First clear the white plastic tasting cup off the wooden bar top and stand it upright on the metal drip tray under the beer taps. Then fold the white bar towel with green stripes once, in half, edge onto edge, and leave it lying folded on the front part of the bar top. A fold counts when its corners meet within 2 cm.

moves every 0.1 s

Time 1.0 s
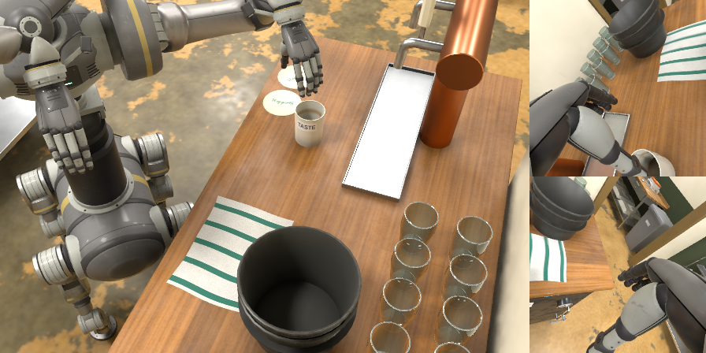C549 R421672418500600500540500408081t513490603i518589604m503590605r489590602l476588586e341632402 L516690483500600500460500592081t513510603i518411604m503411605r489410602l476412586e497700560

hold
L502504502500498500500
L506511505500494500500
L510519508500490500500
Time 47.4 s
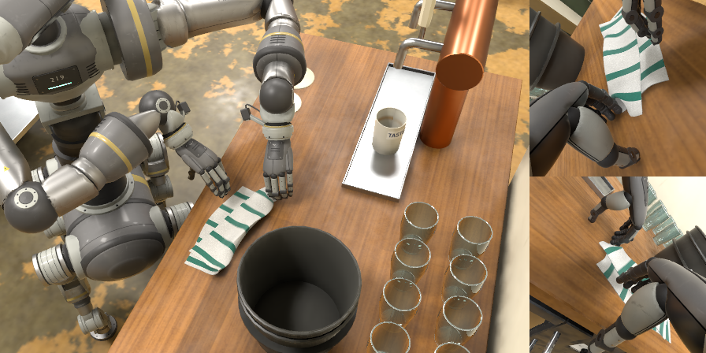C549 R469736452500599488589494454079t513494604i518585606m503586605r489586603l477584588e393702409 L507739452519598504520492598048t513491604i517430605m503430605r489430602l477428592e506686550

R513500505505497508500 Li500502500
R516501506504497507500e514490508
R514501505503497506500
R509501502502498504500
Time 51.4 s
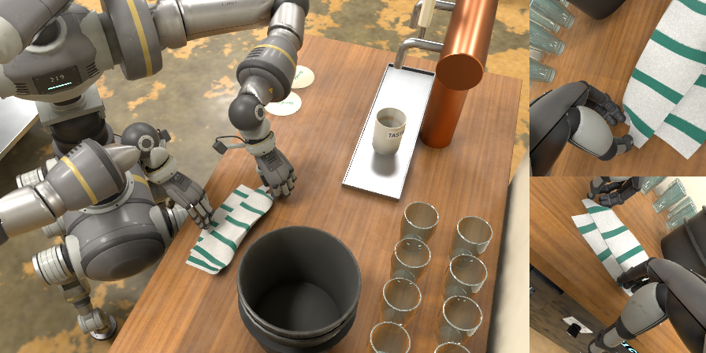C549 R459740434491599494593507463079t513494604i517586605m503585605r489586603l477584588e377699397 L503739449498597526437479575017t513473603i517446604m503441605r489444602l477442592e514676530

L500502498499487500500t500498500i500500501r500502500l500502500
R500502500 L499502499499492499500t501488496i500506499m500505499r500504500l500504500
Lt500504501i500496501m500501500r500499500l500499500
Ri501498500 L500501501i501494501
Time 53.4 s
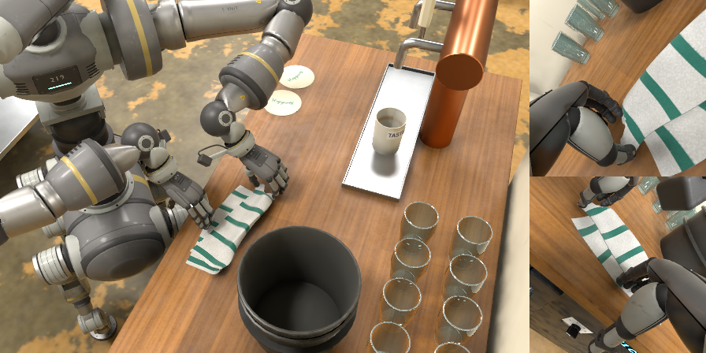C549 R459739433491599494593506463079t513494604i518585606m503585605r489586603l477584588e377699397 L500740449511599511416504554039t511487604i518435605m503435605r489435602l477433592e516675523

L497503501501495501500t505511500i500497500m500497500r500497500l500497500
Ri500499499 L497503501501496501500t505510500r500497500l500497500
Ri500500499 L498503501500496500500t505510500i500496500m500496500r500496500l500496500
Ri501500498 L498503501500497500500t505508500
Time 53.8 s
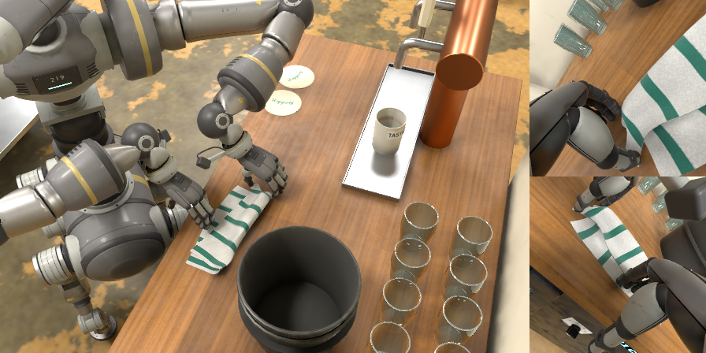C549 R460739433491599494593506463078t513494604i517584606m503585605r489586603l477584588e377699397 L499740450509599513412502548051t512495604i518431605m503431605r489431602l477429592e516674520

Ri501502498 L499503500500498500500t504506500
Ri501502498 Lt504503500
Lt504501501
Lt504499501
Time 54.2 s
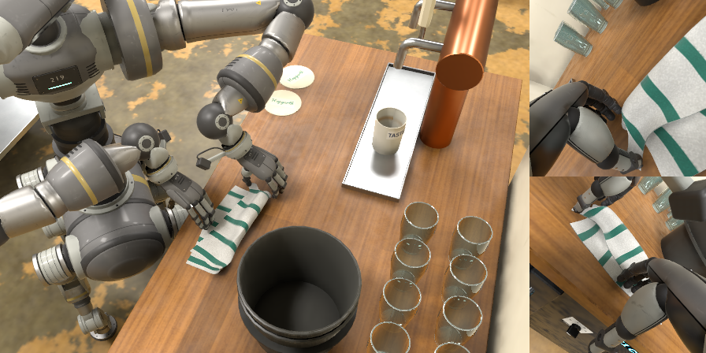C549 R459740434491599494593506463080t513494604i518586604m503586605r489586603l477584588e377699397 L499740449509599513412502547054t513497604i518430605m503430605r489430602l477428592e516673519

Ri499500501 L500500500500501500500t504498501
Ri499499502 L500494500501504502500t504497500
L501488500501506504500t503497500
L502485500501508505500t498496500
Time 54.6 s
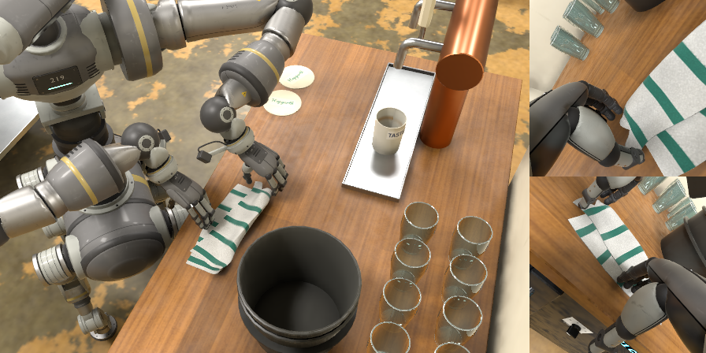C549 R459740434491599494593506463080t513494604i517586605m503586605r489586603l477584588e377699397 L499736450505599514415497553051t516494605i518430605m503430605r489430602l477428592e516674523

L503487500502511504500t497497500
Ri500498500 L505490499502515503500t497498500
L506493499502517502500
L506494500502517501500
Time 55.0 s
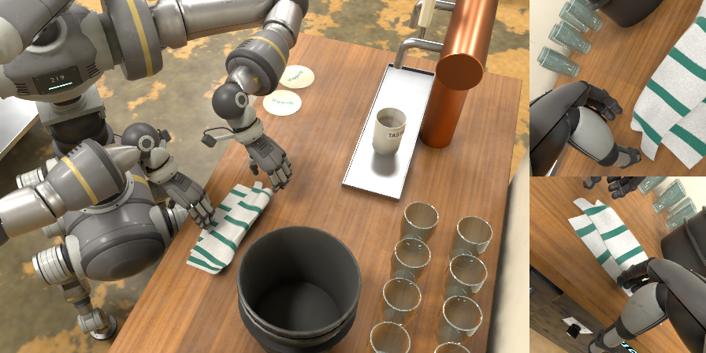C549 R460740434491599494593506463080t513494604i517586605m503585605r489586603l477584588e377699397 L501732450504599516430492571049t513492605i518430605m503430605r489430602l477428592e514676531

L505494500501517501500
L505495500499516501500
L504497501498516500500
Ri500497501 L503499501496516499500
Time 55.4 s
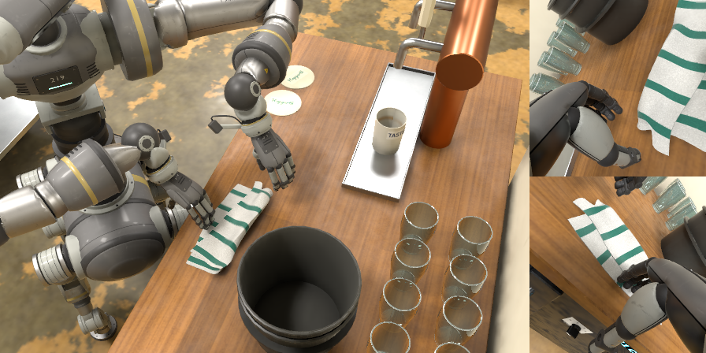C549 R460740434491599494593506463079t513494604i517586605m503585605r489586603l477584588e377699397 L503730450508599512450493586049t513492605i518430605m503430605r489430602l477428592e511681540

L502501501494515499500t500499500i500501500m500501500
L502501501494515498500t500494500i500503500m500502500
L502501501494515498500t499500500i500501500m501500500l500501500e490511518
L503501501494515499500t499500500
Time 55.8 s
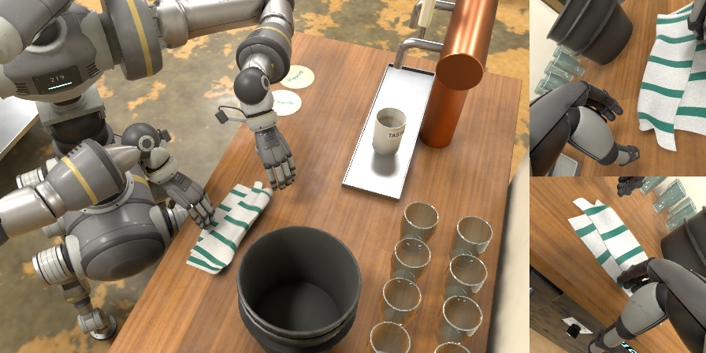C549 R460740434491599494593506463079t513494604i517586605m503585605r489586603l477584588e377699397 L504730450512599501471503596045t513489605i518432605m503431605r489430602l477429592e507687549

Ri500497501 L503501502494515499500m501500500r500501500
L502501501495515499500m500501500
L502501501495515499500
Ri501497501 L503501501494516499500e493504512
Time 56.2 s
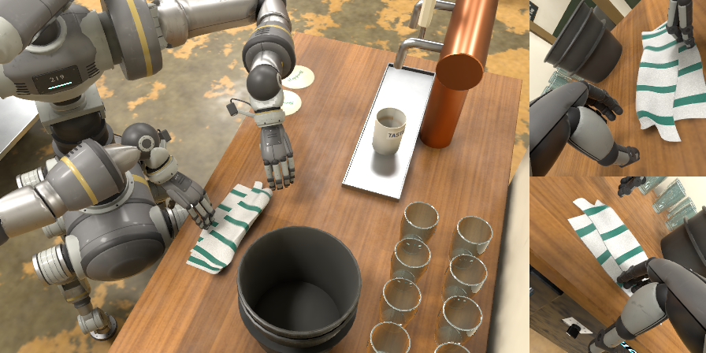C549 R460740434491599494593506463079t513494604i517586605m503585605r489586603l477584588e377699398 L505731450512599489494511599046t512490605i518432605m504432605r489431602l477429592e502691555

L503501501494516498500l500501500
L503502501495515498500
Ri501496501 L502501501495515499500t500499500i500501500r500501500
L503501501494515499500
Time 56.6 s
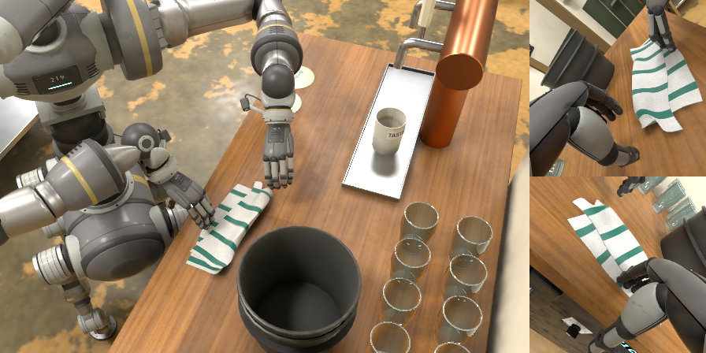C549 R460740433491599494593506463079t513494604i518585605m503585605r489586603l477584588e377699397 L506731450511597478518520596045t512490605i518432605m504432605r489431602l477430592e500692559

L503501501495513499500
Ri500497501 L502501501496511499500
L501501500498507499500
hold
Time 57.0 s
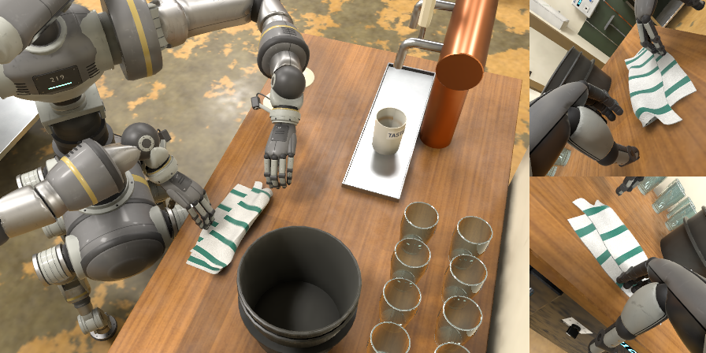C549 R460739434491599494593506463079t513494604i518585606m503585605r489586603l477584588e377699397 L506731450509596472531524592045t512489605i518432605m504432605r489432602l477430592e499694560

L500500500500501500500
L500500500
hold
L500501500502500499500
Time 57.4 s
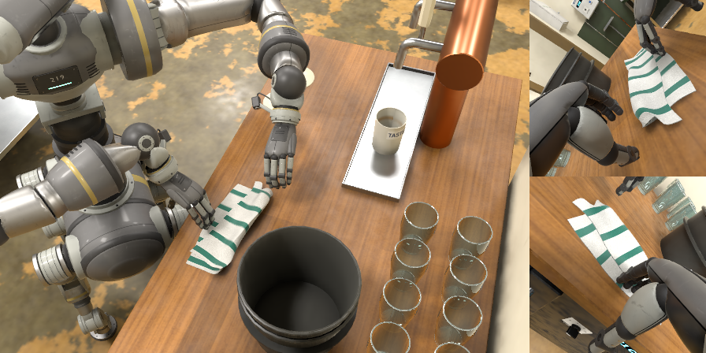C549 R460739434491599494593506463079t513494604i518585606m503585605r489586603l477584588e377699397 L506731450509596472531524592045t512489605i518432605m504432605r489432602l477430592e499694560

L499501500506499499500
L498501500508499499500
Ri500498500 L498502501509499498500
L498502502510499498500
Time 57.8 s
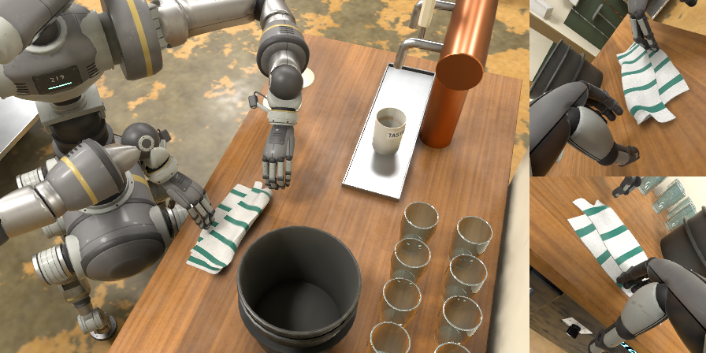C549 R460740434491599494593506463079t513494604i518585605m503585605r489586603l477584588e377699397 L506732451511598484530512595045t512489605i518432605m504432605r489432602l477430592e501691557

L498502501511499499500
L499502501510499499500
L499502501510499498500
L498505501508499498500
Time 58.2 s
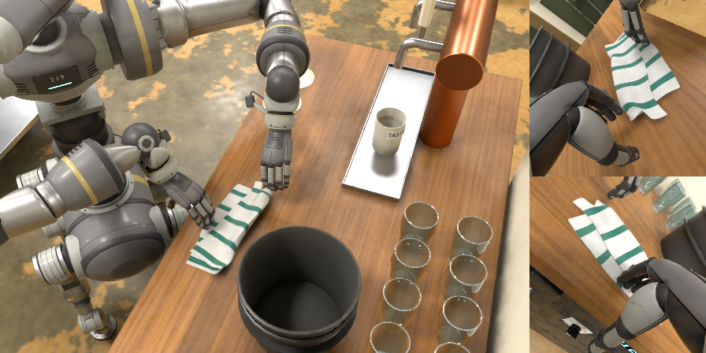C549 R460740434491599494593506463079t513494604i518585605m503585605r489586603l477584588e377699397 L505733452513599500529496596045t512489605i518432605m504432605r489432602l477430592e505687552

L497510500505499499500
L497513500
L497512500
L497510500
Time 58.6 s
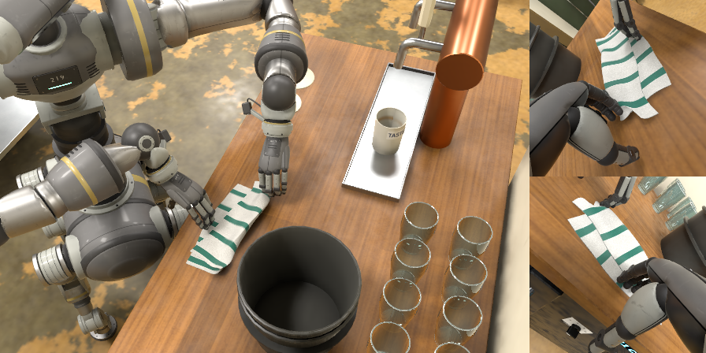C549 R460740434491599494593506463079t513494604i518585605m503585605r489586603l477584588e377699397 L504738452514599503528493596045t512489605i518432605m504432605r489432602l477430592e506686550

Ri500497501 L497509500
L498507500
hold
hold
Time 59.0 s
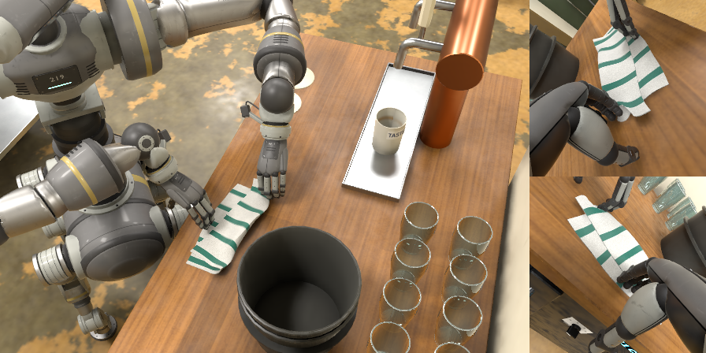C549 R459740434491599494593506463079t513494604i518585605m503585605r489586603l477584588e377699398 L503739452514599502528494596044t512489605i517434605m504432605r489432602l477430592e506686550

R502493501 Li501498500
R505485504t500498500i501499501m500501500r500501500l500502499
R515487512500501499500i500502500
R524494521501502498500i500503499m500501500e527502514 Li501497501
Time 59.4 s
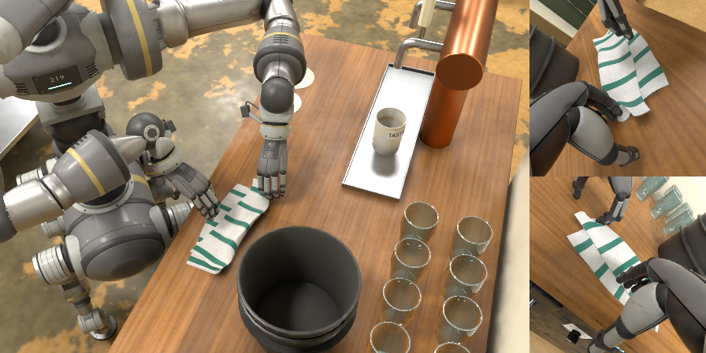C549 R464735437492600495593506462081t513492604i518585606m503586605r489587603l477586587e381696399 L503739452514599502528494596044t512489605i517433605m504432605r489432602l477430592e506687550

R529498524501502498500t500499500i500503499m500502500r500502500l500502499e531504518
R529500524501502498500e531502520
R528501524500502498500t500498499i500505498m500503500r500502500l500502499e529502521
R526502522500502498500i500504499
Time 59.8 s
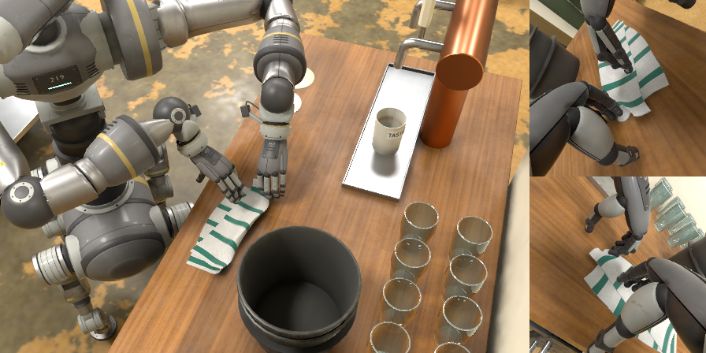C549 R476735449494600496591504460081t513490603i518586605m503589605r489589603l477588586e394698408 L503739452514599502528494596044t512489605i517433605m504432605r489432602l477430592e506687550

R519507515 Li502496501
R510512507 Li502496500
R504512502 L499504500
R501509500
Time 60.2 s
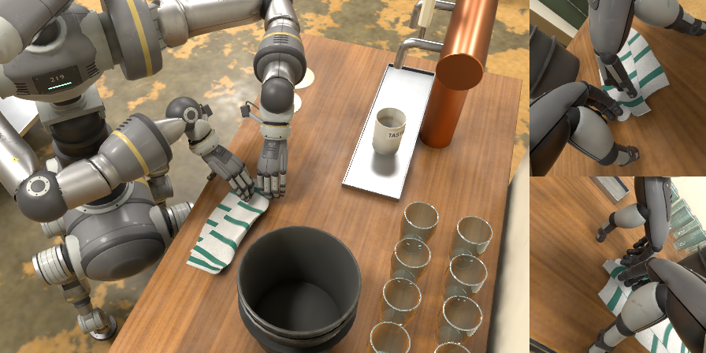C549 R480739452495600496591503459081t513490603i518589604m503589605r489590603l476588586e399699412 L503739452514599502528494596044t512489605i518433605m504432605r489432602l477430592e506687550

R497505499
R493502499
R492502498 Li501496501
R492502498
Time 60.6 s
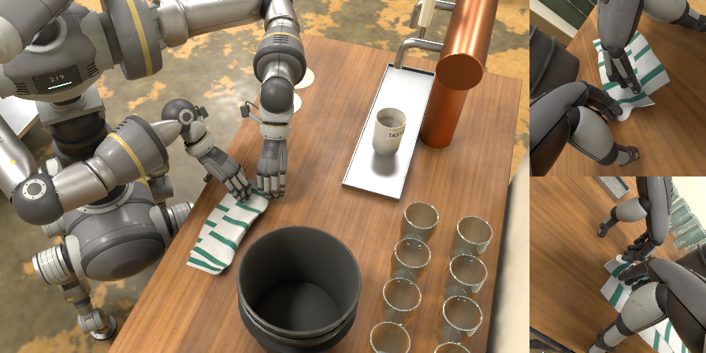C549 R478740451495600496591502459081t513490603i518590604m504592604r489590603l476588586e397700411 L503739452514599502528494596044t512489605i518433605m504432605r489432602l477430592e506687550

R492502499501501501500m500496501
R492501499
R491501498m499495501
R490502498i500498501m499494502 Li501495500
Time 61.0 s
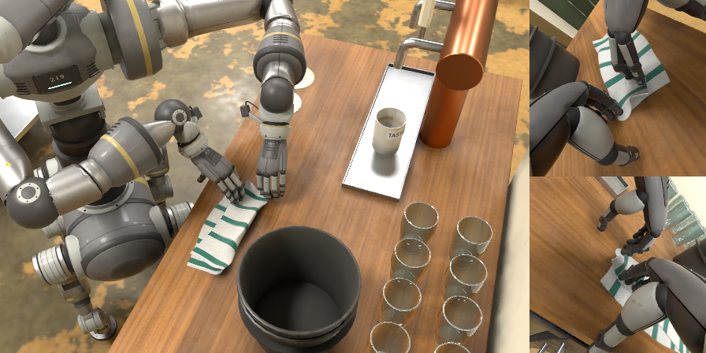C549 R474740451495600497591503459081t513490603i518590604m504593604r489590603l476588586e395700409 L503739452513599502528494596045t512489605i518433606m504432605r489432602l477430592e506687550

R490502498
R491502498m499493502
R494502498m499492501
Rm499491501
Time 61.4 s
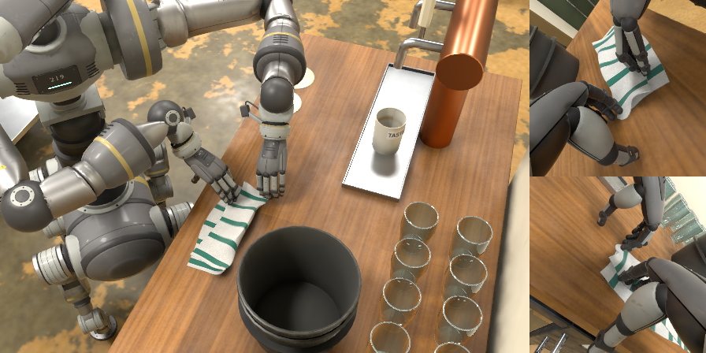C549 R471740451496600497591503459081t513490603i518588605m504592605r489590603l476588586e393700408 L503739452513599502528494596045t512489605i518431605m504432605r489432602l477430592e506687550

Rm499490502 Li500498500
Ri500501500
L501503500
Rm499491501 L502498501
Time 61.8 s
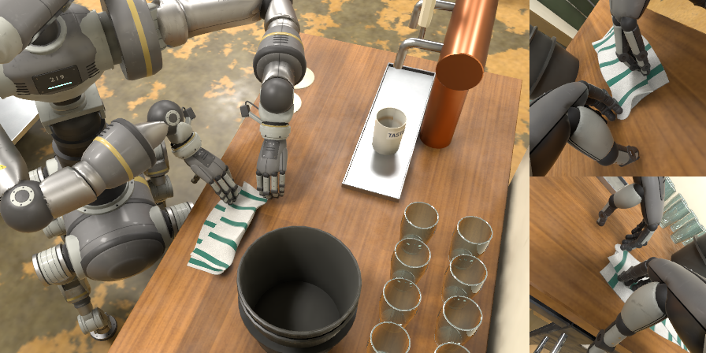C549 R471740451496600496591503459081t513490603i518588605m504591605r489590603l476588586e393700407 L503739452513599502528494596046t512489605i518430605m504432605r489432602l477430592e506687550

L502492501i500499501
Rm499491501 L501485502e500498502
L501482504i499503500e499498504
Ri500502499 L501484505
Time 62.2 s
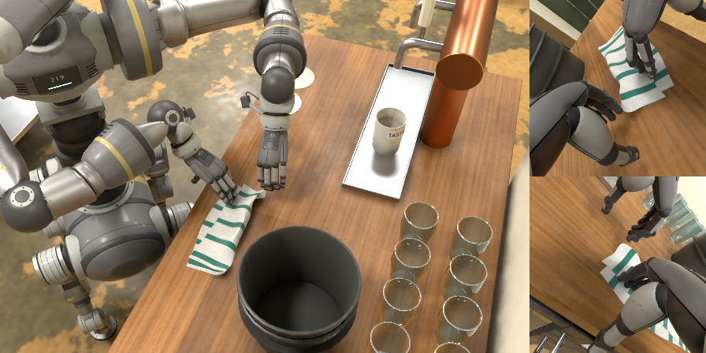C549 R471740451496600496591503459081t513490603i518587605m503587605r489590603l476588586e393700407 L503733454514599503528493596045t512489605i518431606m504432605r489432602l477430592e505686551

Ri500503499m500495501 L501488505
L500493503
Rm501496501 L500498501
hold
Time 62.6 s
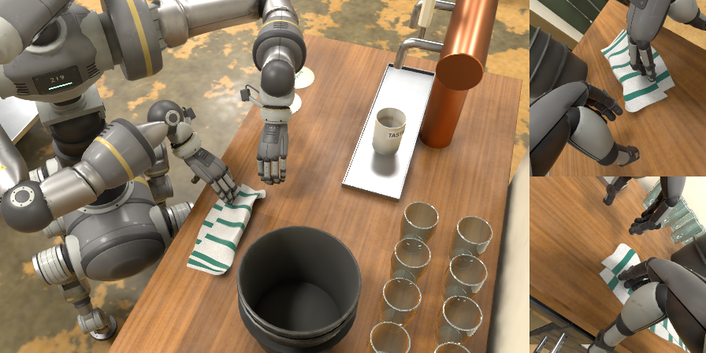C549 R471740450496600496591503459081t513490603i518590604m503587605r489590603l476588586e393700407 L503730455514599503528493596045t512489605i517432606m504432605r489432602l477430592e504687553

Ri500499500m501497501
R499502500m500498501
R497502500
R494502499m501499501
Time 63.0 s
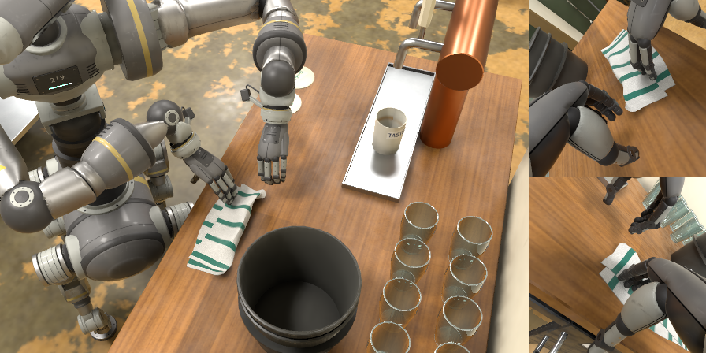C549 R471740451495600496591503458081t513490603i518589604m503588605r489590603l476588586e393700407 L503730455514599503528493596045t512489605i517432606m504432605r489432602l477430592e504687553

R493502498
R493502498m500498501
R493502499
R493502499
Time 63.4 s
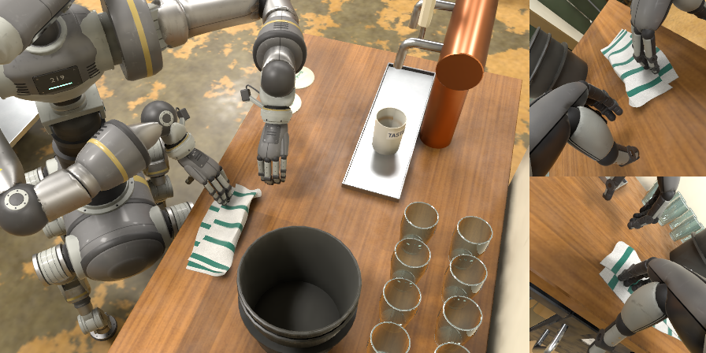C549 R468740450495600496591503459081t513490603i518589604m504590606r489590603l476588586e391700406 L503730455514599503528493596045t512489605i517432606m504432605r489432602l477430592e504687553

R495502499
hold
hold
R497495498m499497500e498501499 L498501494
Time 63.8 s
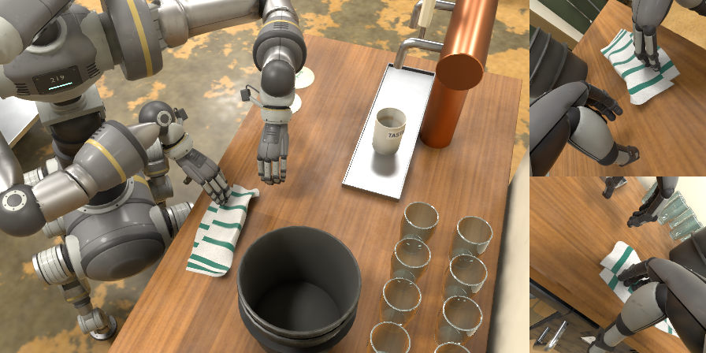C549 R467739450495600496591503459081t513490603i518589604m504589606r489590603l476588586e390700405 L503730455514599503528493596045t512489605i517432606m504432605r489432602l477430592e504687553

R494489495500499501500 L495502488
R488491488500498502500m499500499 L493503486
R482497484500497503500m500502499 L493504487
R482501484500497502500 L495506491
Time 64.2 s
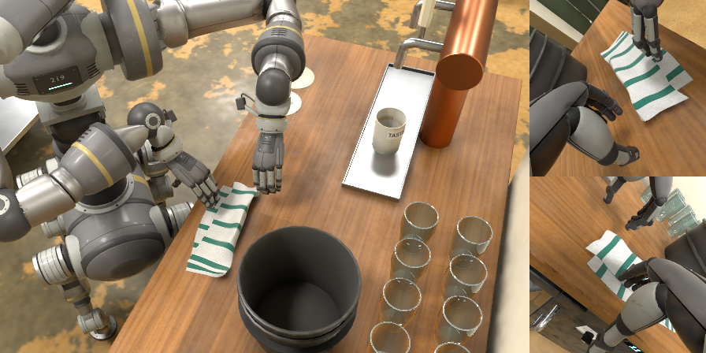C549 R461737444492600496592505462081t513490603i518589604m503588605r489590603l476588586e385699401 L501732449514599503528493596045t512489605i517432606m504432605r489432602l477430592e508684547

R485505486500497502500m500502500 L496509495
R491508492 L498511498
R497509497 L498510500
R500506500 L496506501
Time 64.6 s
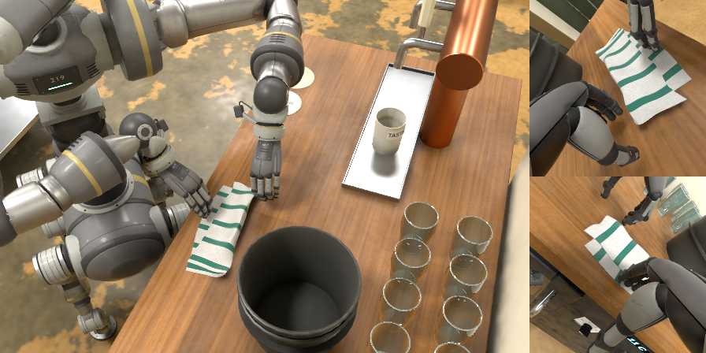C549 R458740441491600496593507464081t513490603i518589604m503589605r489590603l476588586e379699399 L499736448514599503528493596045t512489605i517432606m504432605r489432602l477430592e509684546

L494501501
R500502500 L494500500
Rm501500500 L494500501
L494500501
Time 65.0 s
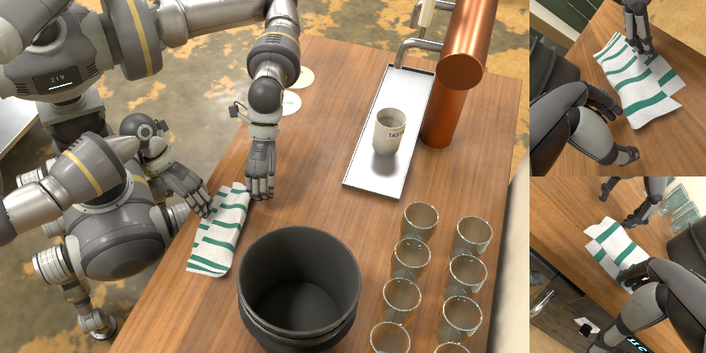C549 R458740441492600496593506464081t513490603i518589604m503589605r489590603l476588586e379699399 L497736448514599503528493596045t512489605i517432606m504432605r489432602l477430592e509684546

L494499501
L494499500
Rm501500501 L494500500
hold
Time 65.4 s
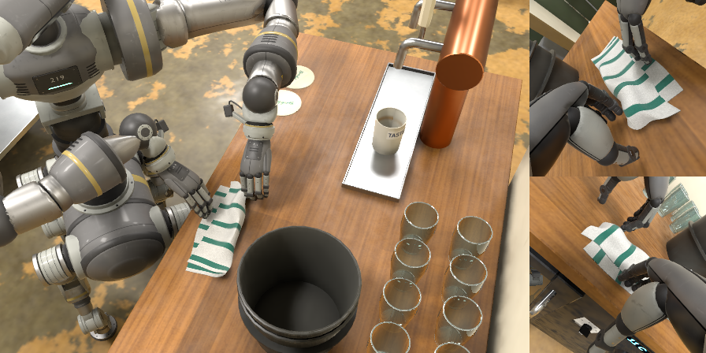C549 R458740441492600495593506463081t513490603i518589604m503590605r489590603l476588586e379699399 L494735448514599503528493596045t512489605i517432606m504432605r489432602l477430592e509684546

L499500500
hold
hold
R501493501 L506498499
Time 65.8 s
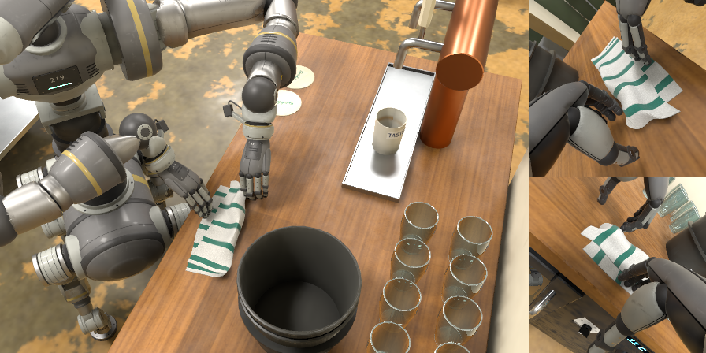C549 R458739441492600496593506463081t513490603i518589604m503590605r489590603l476588586e379699399 L494735448514599503528493596045t512489605i517432606m504432605r489432602l477430592e509684546

R503484502 L511496498
R512482508501500500500 L514495497
R520486514 L515494497
R526490518501500500500e528486513 L516493498
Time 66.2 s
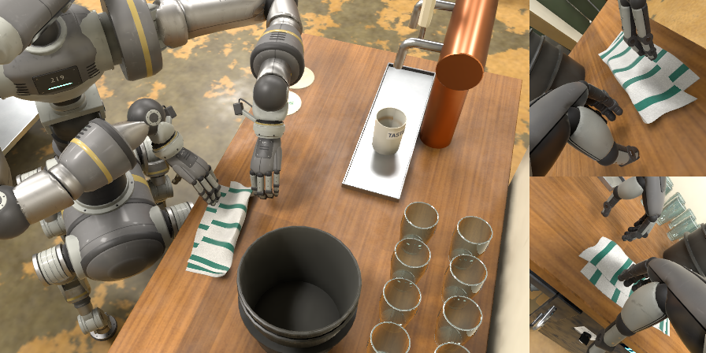C549 R464733446491600497593507464081t513490603i518589604m504590606r489590603l476588586e385696401 L500733447514599503528493596045t512489605i517432606m504432605r489432602l477430592e509684545

R527492518e528483514 L516493499
R521494515 L513494500
R515496511501500500500 L510495500
R508498505 L505497500
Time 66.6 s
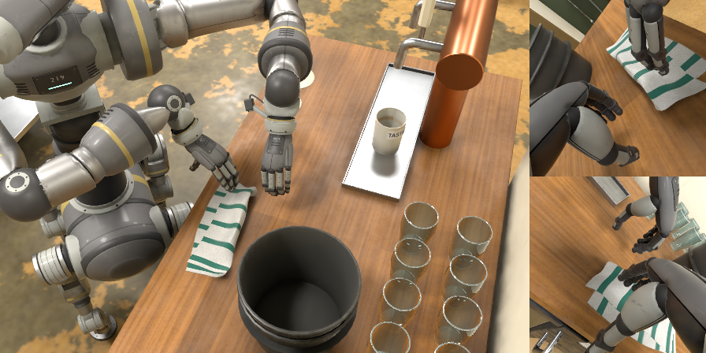C549 R472730452491600498593507464081t513490603i518589604m504590606r489590603l476588586e395691407 L506730447514599503528493596045t512489605i517432606m504432605r489432602l477430592e509684545

L502499500
hold
hold
R503507499501500499500
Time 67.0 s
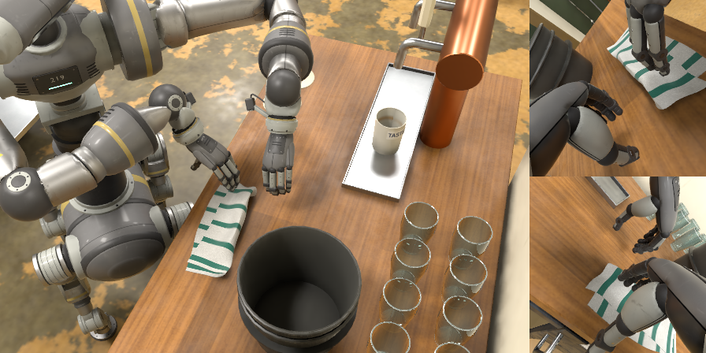C549 R473730452492600498593507464081t513490603i518589604m504590606r489590603l476588586e395691407 L506730447514599503528493596045t512489605i517432606m504432605r489432602l477430592e509684546

R507513498503500498500
R506513498
R503511498
R501509500
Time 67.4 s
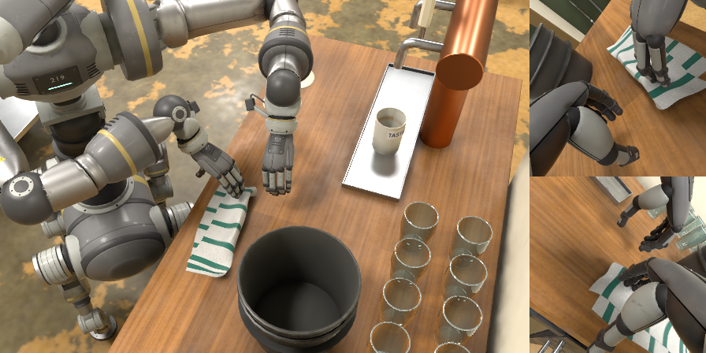C549 R475736451493600500593507464081t513490603i518589604m504590606r489590603l476588586e395694407 L506730447514599503528493596045t512489605i517432606m504432605r489432602l477430592e509684545

R500509500
R500510500
R501509499
R504505498
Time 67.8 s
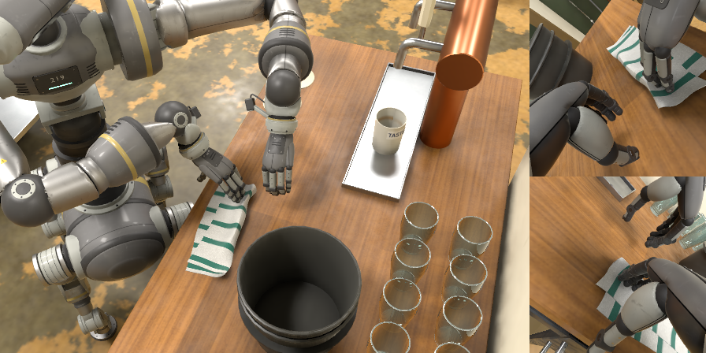C549 R475739451493600500593506464081t513490603i518589604m504589606r489590603l476588586e395696408 L506730447514599503528493596045t512489605i517432606m504432605r489432602l477430592e509684545

R507503497m499501499
R509503497
R509503497
R508502497
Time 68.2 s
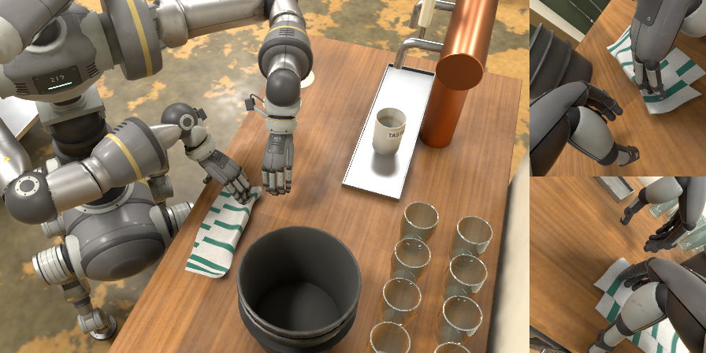C549 R479739450494600500593506464081t513490603i518589604m503588605r489590603l476588586e396696409 L506730447514599503528493596045t512489605i517432606m504432605r489432602l477430592e509684545

R507502497m500503500
R505502498
hold
Rm500504501
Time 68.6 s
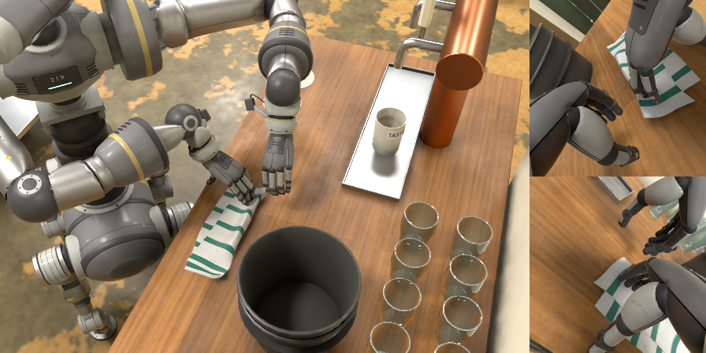C549 R480739449494600500593506464081t513490603i518589604m503589605r489590603l476588586e397695410 L506730447514599503528493596045t512489605i517432606m504432605r489432602l477430592e509684545

R500502499501500501500
hold
hold
hold
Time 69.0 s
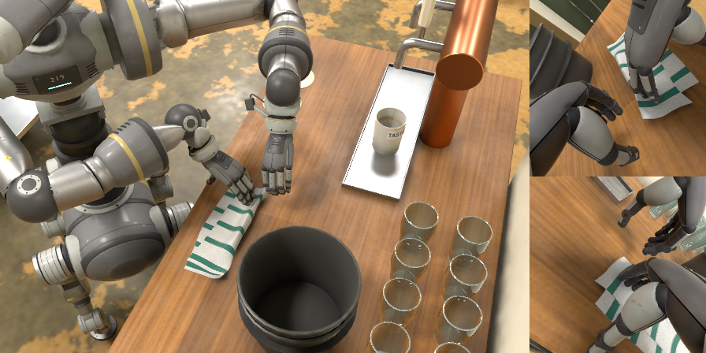C549 R480739449494600501593506464081t513490603i518589604m503590605r489590603l476588586e397695409 L506730447514599503528493596045t512489605i517432606m504432605r489432602l477430592e509684545

R499497501500502501500 L497501500
R498492503499504500500m501502500 L493502501
R493490507498504500500m500499500 L491502502
R488491509m500498500 L490501502
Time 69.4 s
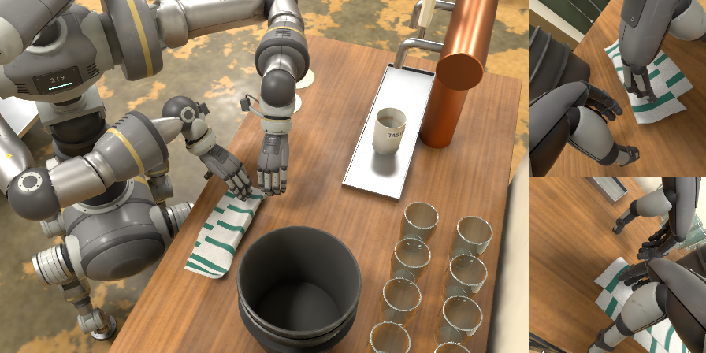C549 R478736451494600499591505459081t513490603i518589604m503591605r489590603l476588586e398694410 L503731448514599503528493596045t512489605i517432606m504432605r489432602l477430592e508684546

R487494509500501500500 L490501502
R488497506 L492502501
R493499504 L495501501
hold
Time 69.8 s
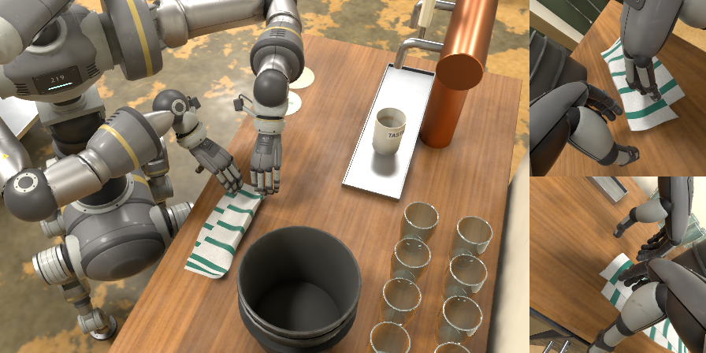C549 R474735454494600499591505459081t513490603i518589604m503590605r489590603l476588586e397693409 L500731448514599503528493596045t512489605i517432606m504432605r489432602l477430592e508684546

R500500500
hold
L501501500
L503504499
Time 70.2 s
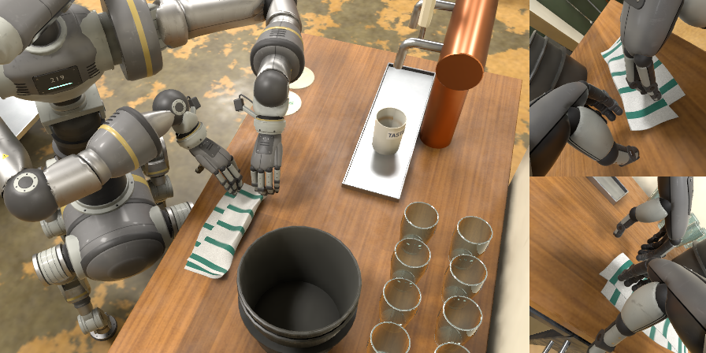C549 R474735454494600499591505459081t513490603i518589604m503590605r489590603l476588586e397693408 L500731448514599503528493596045t512489605i517432606m504432605r489432602l477430592e508684546

L505507498
L503507498
L500506500
L496505501
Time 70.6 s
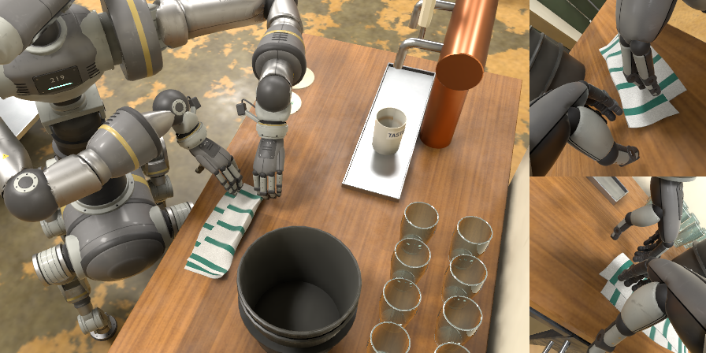C549 R474735453494600499591505459081t513490603i518589604m503590605r489590603l476588586e397693408 L501734448514599503528493596045t512489605i517432606m504432605r489432602l477430592e508684546

L494504501
L494504501
L494505501
L495506501
